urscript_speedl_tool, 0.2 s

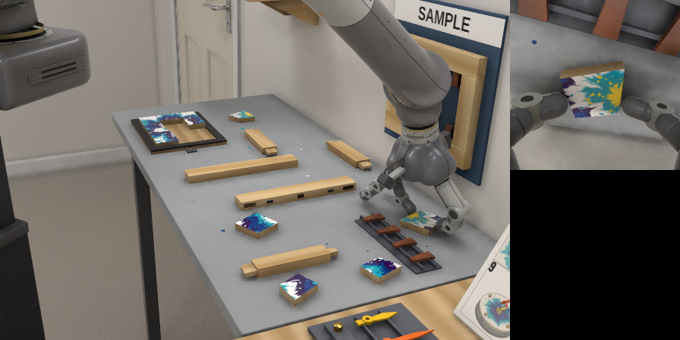R 312 521 975, 21 96 17, -56 -2 83, 53, tips 0 -39 162, 30 125 157, 0 38 165, -30 125 156. Base. Camera 1355, 0 40 92, 100 0 0

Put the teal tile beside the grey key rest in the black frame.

speedl(in_tool([0.000, 0.000, 0.000, 0.00, 0.00, 0.00]), a=5)
rq_move(164)
set_thumb([0.000, -0.005, 0.007])
set_index([0.000, 0.000, 0.000])
set_middle([0.000, 0.000, 0.000])
set_ring([0.000, 0.000, 0.000])
set_base([0.000, 0.000, 0.00])
